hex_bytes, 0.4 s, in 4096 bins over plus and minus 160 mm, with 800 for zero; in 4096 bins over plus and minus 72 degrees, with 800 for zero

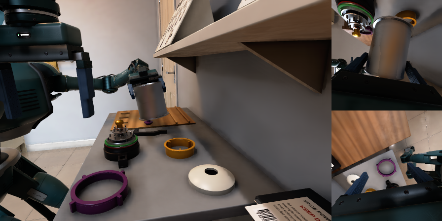R -183 65 287, -1 100 0, -100 -1 5, 110. L -64 97 661, 24 39 -89, 97 -15 19, 101. Base. Camera 286, -1 25 97, 100 4 0

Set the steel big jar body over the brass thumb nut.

80080080080080080000052C4999059598477E82BF800800800
